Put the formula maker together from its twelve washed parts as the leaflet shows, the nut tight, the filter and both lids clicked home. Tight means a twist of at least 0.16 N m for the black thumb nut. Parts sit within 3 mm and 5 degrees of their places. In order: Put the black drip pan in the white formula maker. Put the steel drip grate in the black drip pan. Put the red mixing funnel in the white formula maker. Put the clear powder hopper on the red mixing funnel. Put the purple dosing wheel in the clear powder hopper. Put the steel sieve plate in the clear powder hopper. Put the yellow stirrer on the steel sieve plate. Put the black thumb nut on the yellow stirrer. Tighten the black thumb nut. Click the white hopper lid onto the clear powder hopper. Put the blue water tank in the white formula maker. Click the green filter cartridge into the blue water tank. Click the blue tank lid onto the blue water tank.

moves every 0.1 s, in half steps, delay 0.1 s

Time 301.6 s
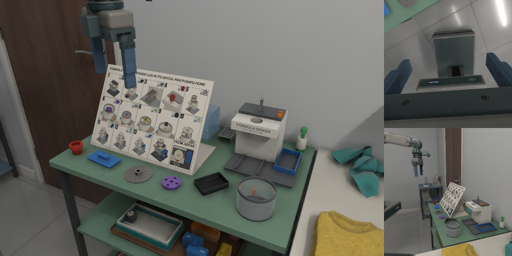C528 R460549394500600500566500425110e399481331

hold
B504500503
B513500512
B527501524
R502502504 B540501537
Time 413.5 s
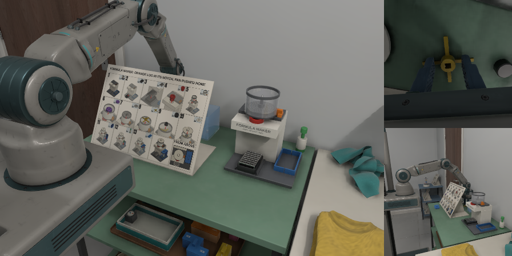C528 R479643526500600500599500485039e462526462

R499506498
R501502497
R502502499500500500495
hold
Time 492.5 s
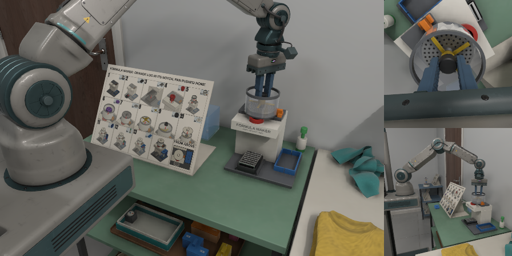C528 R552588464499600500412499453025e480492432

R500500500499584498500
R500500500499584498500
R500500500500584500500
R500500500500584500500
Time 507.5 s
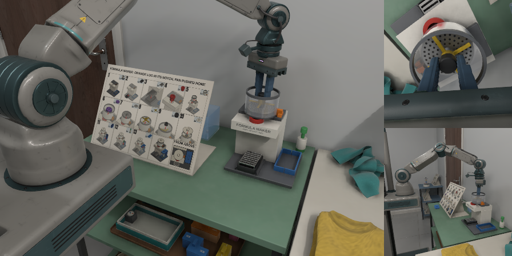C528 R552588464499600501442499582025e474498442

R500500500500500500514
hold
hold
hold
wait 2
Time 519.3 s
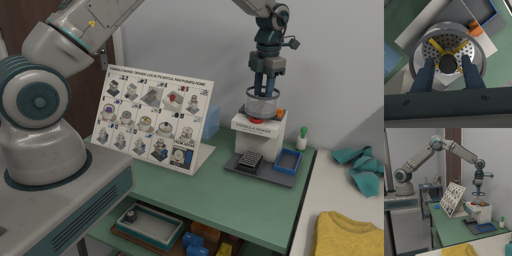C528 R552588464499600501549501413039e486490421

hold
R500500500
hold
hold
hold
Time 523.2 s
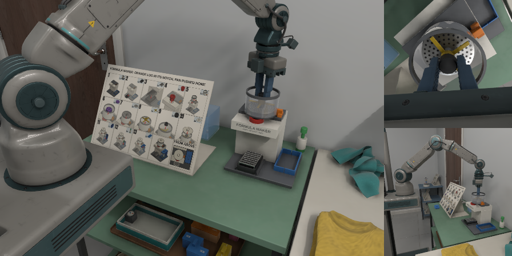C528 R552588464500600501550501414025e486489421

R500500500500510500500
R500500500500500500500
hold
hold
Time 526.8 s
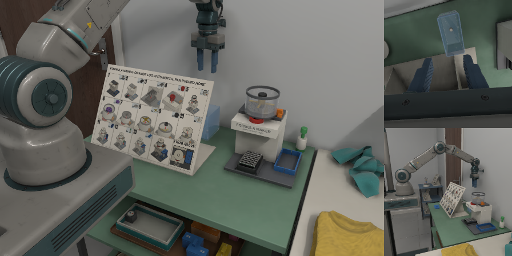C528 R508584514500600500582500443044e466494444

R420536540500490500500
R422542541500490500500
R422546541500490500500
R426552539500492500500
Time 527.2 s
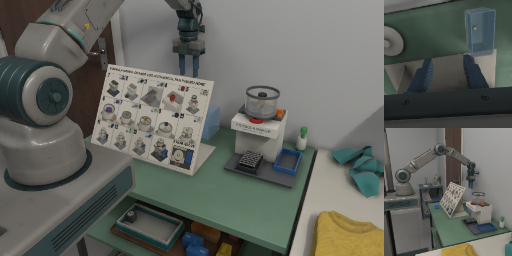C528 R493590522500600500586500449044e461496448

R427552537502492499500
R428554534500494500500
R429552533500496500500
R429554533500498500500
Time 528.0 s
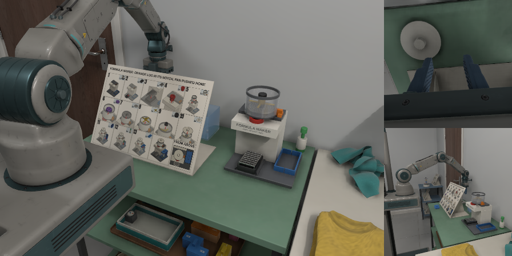C528 R462614537500600499589500454044e446514463

R442564527
R458566519
R475562513
R489552505
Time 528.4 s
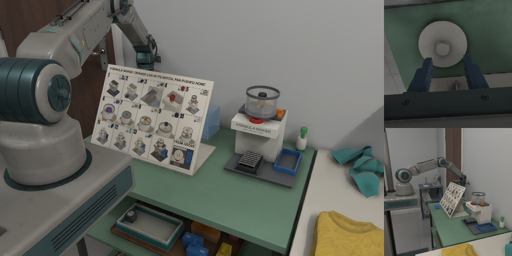C528 R452625542500600499589500454044e441523467

R496538502
R500520500
hold
R500500500
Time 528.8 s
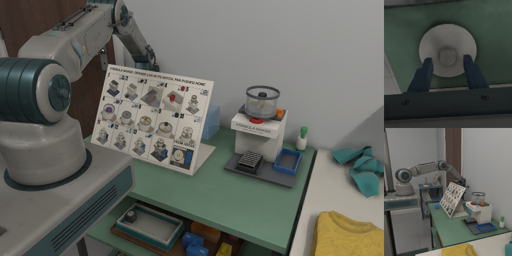C528 R450634543500600500589500454044e441529469

hold
hold
R500506500
R500512500500498500503
R499522498
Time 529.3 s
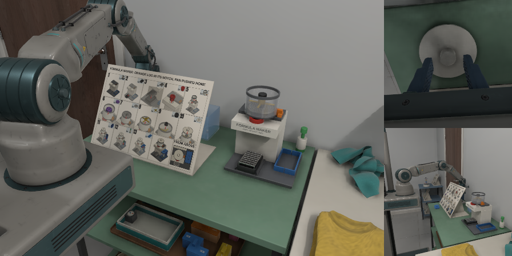C528 R450634543500600500589500454044e441529469

R498526496500500500494
R498526496
R499522498
R502518499
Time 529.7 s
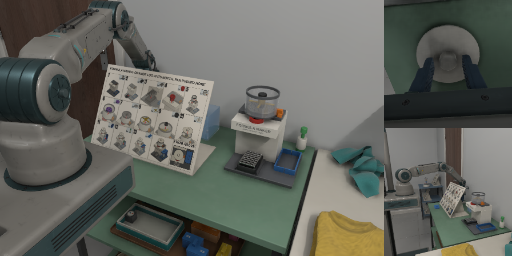C528 R450639542500600500589500455041e441533469

R502512499
hold
hold
R500500500501500502491
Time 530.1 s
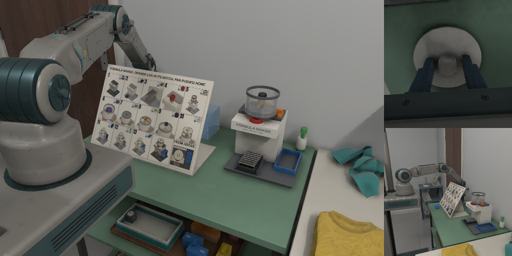C528 R450642542500600500589500455041e441535470

hold
hold
R500500500500500500491
hold
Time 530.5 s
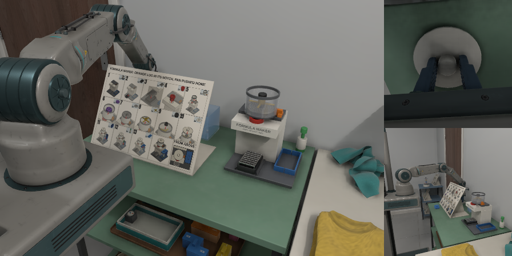C528 R450642542499600500589501455025e441535469

R500500500500500500491
hold
hold
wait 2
R499480498
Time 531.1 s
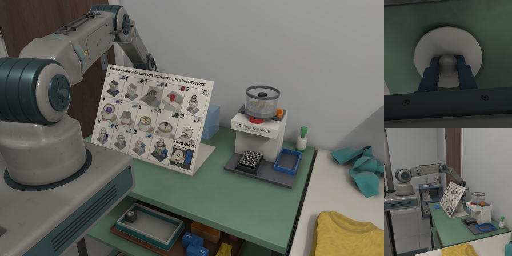C528 R450642542499600500589500455024e441535469

R499458498
R505428497
R513416494
R527408487
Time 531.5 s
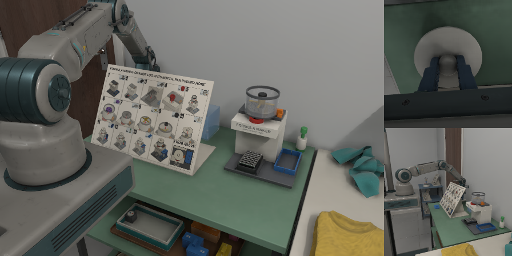C528 R451632542499600500589501455024e441528468

R539414476499500498500
R548420471
R552426470
R561432470
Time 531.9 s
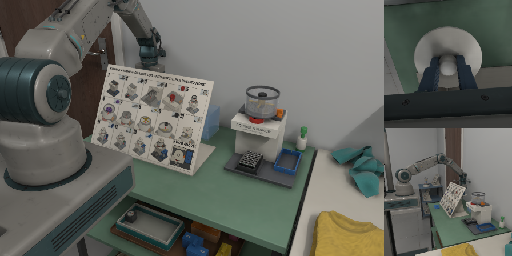C528 R460613537500600501589500455024e446510461

R568438466
R573444463
R574446461
R574448461
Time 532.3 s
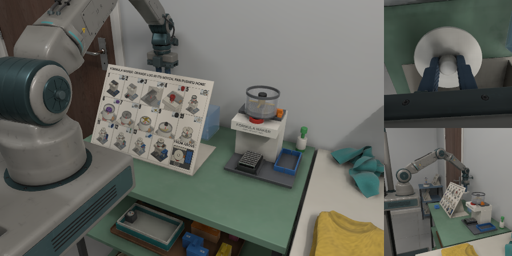C528 R475601529500600500589500455024e452501455

R575448462
R575448462
R575446462
R571448460
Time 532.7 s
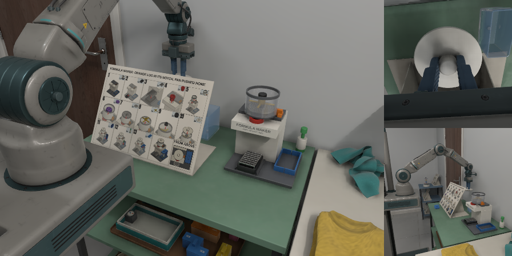C528 R488591522500600500589500455024e458496449

R571450458
R571456455
R575458453
R579464452
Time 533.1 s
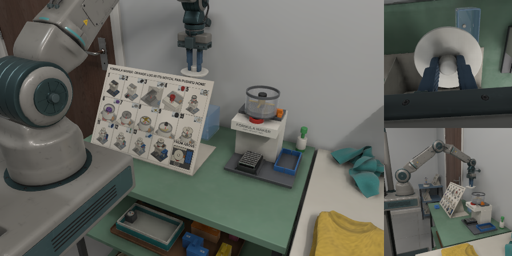C528 R505581512500600500589500455024e465489441

R580466449
R577474444
R576476442
R573480436
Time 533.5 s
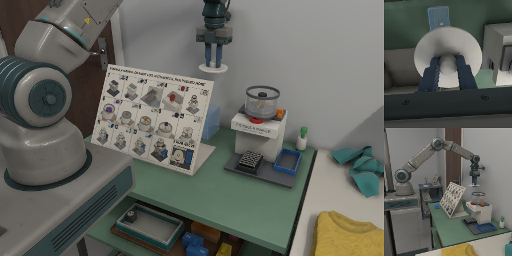C528 R520575501500600500589500455024e471487434

R571482436
R569486432
R566488431
R565490429
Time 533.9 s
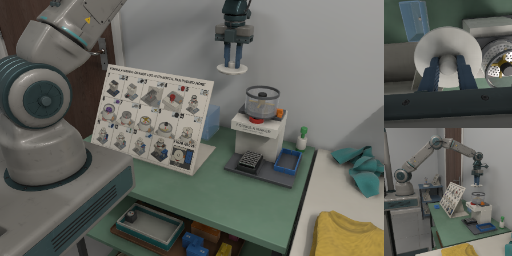C528 R533572489500600500589500455024e476486429

R563494430
R559500426
R554506426
R546510432
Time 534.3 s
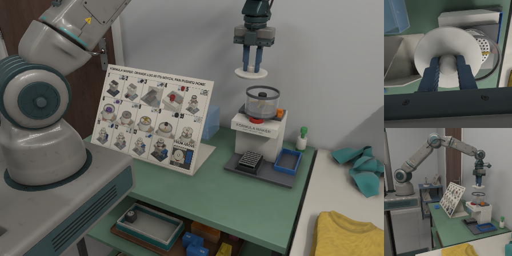C528 R547571472500600500589500455024e482484420

R536516446
R521524467
R511526486
R504518496
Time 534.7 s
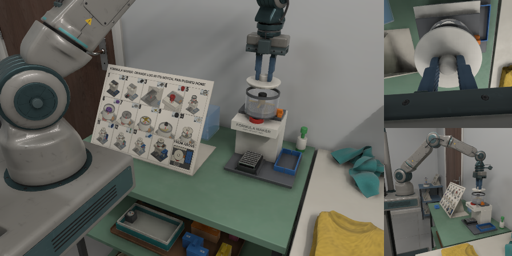C528 R552576464500600500589500455024e485485417

hold
R500500500
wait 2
R498500501
R498502501
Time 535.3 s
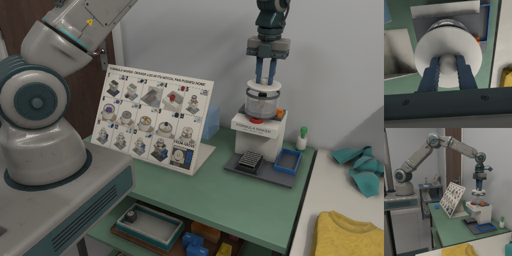C528 R552577464500600500589500455024e485486417

R498504501
R499506498
hold
R499502498
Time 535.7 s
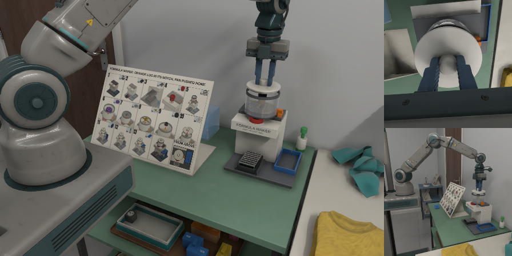C528 R552578464500600500589500455024e486486417

R500502500
R500504500
R500506500
hold
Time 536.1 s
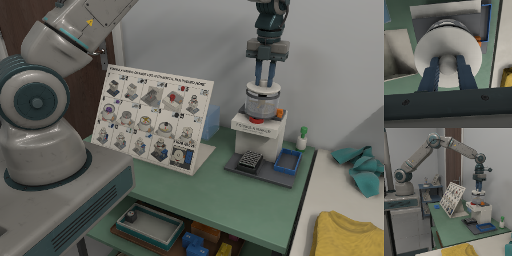C528 R552579464500600500589500455024e486486417

R500504500
R500504500
R500504500
R500504500
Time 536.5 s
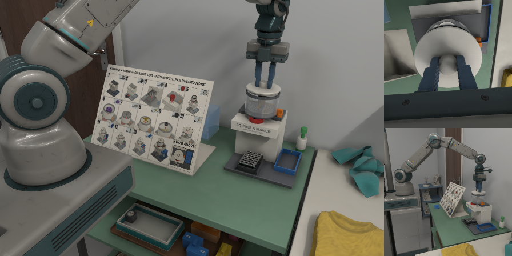C528 R552579464500600500589500455024e486486417

R500504500
R499504498
R499504498
R500504500
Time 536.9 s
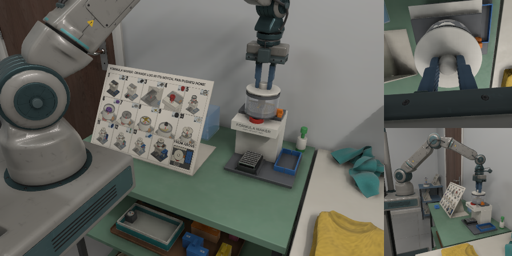C528 R552580464500600500589500455024e486487417

R500504500
R500504500
R500504500
hold
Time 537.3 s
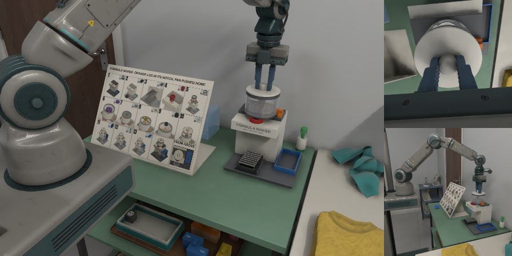C528 R552581464500600500589500455024e486487417

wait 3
R500502500
R500504500
hold
R500506500
R500506500500500500500
hold
R500508500
hold
R498510501
hold
R498512501
hold
hold
R500514500
hold
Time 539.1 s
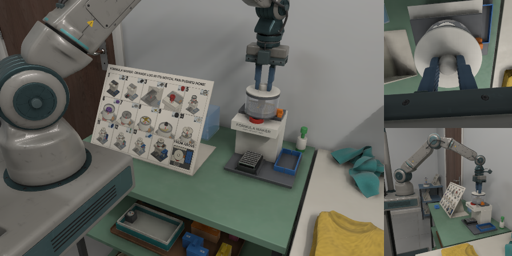C528 R552581464500600500589500455024e486487418

hold
R498508501
R498506501
R498502501
R500500500
hold
R499498498
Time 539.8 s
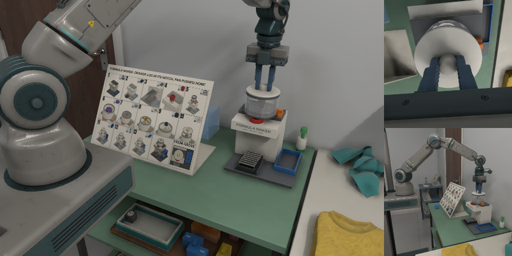C528 R552582464500600500589500455024e487487418

R500496500
hold
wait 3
R500498500500500500514
R500498500500500500512
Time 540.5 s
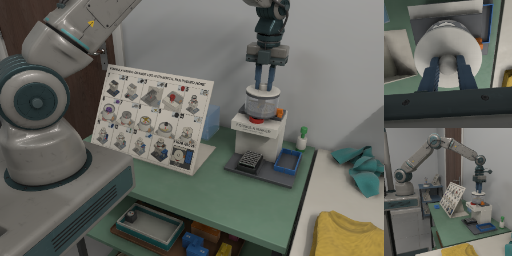C528 R552581464500600500589500455024e486487418

hold
R500498500
R499486498
R499470498
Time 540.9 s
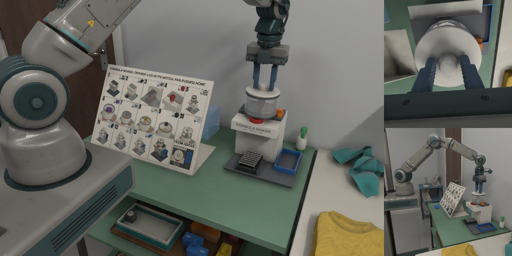C528 R552581464500600500589500455036e486487418

R498450501
R499438503
R501438502
R502448499
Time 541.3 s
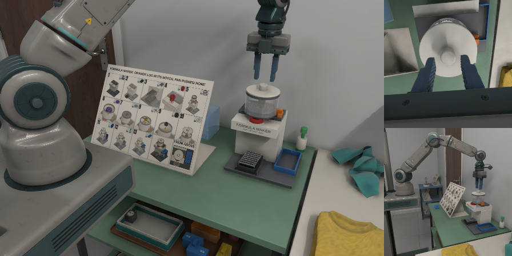C528 R552572464500600500589500455036e484484416

R502460499
R502472499
R500484500
hold
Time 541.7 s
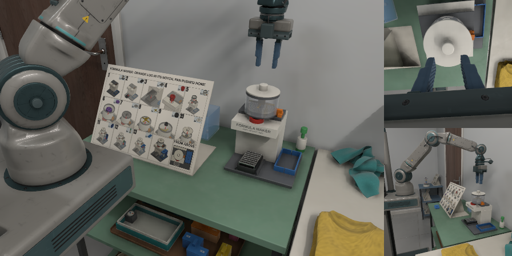C528 R552563464500600500589500455036e483482415

hold
hold
B498500503
B491500512
B481500527
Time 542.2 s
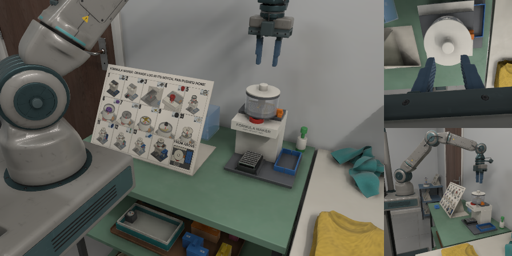C528 R552562464500600500589500455036e483482415

R497498499 B471499542
R496498500 B462498555
B454497565
B449497571
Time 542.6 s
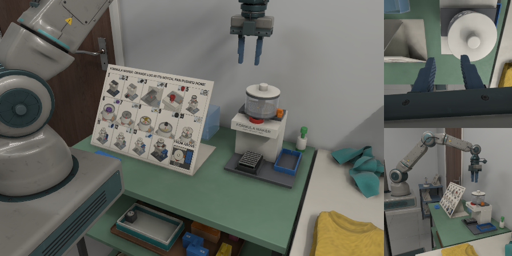C528 R537563468500600500593500464036e473482412

B445496575
R500498500 B443496578
R498500500 B443496579
B446496575
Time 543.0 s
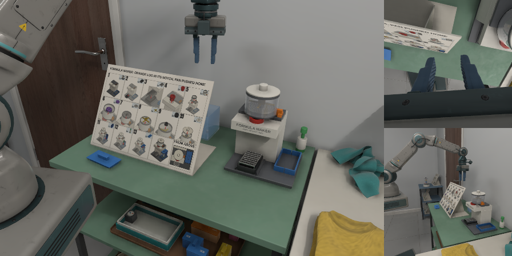C528 R503563470500600500599500485036e453482401

B450497569
B456497560
B463498550
R502500500 B472499538
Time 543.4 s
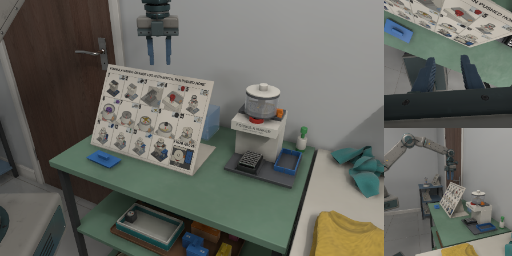C528 R472562465500600500600500505036e437482388

R504502502 B482499523
R506502503
R504502503 B499499498
B501499488
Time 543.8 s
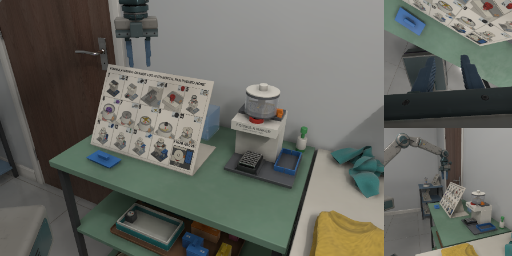C528 R461562461500600500599500513036e432482381

B500499479
R502498496 B500499469
B500499460
B500499453
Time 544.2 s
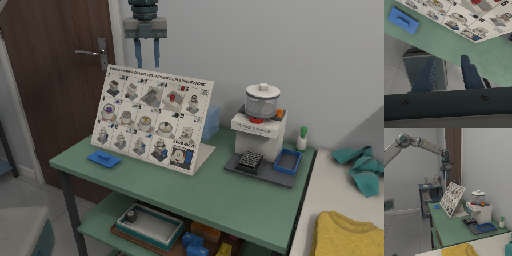C528 R470562458500600500600500508036e436482380

R502502500 B500499446
B500499439
R502500500 B500499432
B500499426
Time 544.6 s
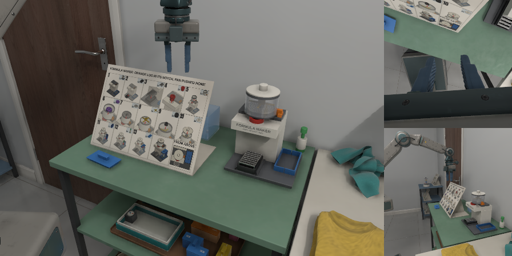C528 R496563446500600500600500491036e451482374

B499499421
B499499418
R502500498 B499499415
R501500498500502500500 B500499412
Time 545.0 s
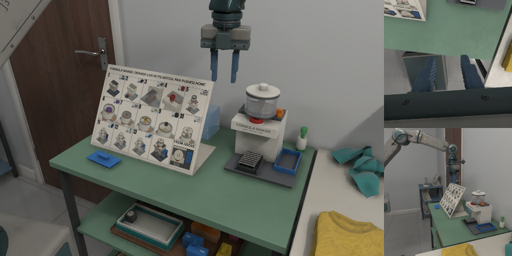C528 R526562423500600500595500469036e466482362

B500499410
B500499411
B499499412
B499499414
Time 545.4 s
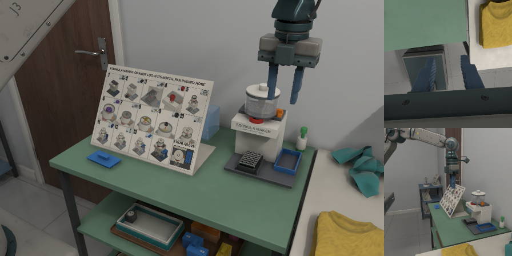C528 R549563394500600500585500448036e476482351

B499499416
B499499420
B499499425
R499498501 B499499431
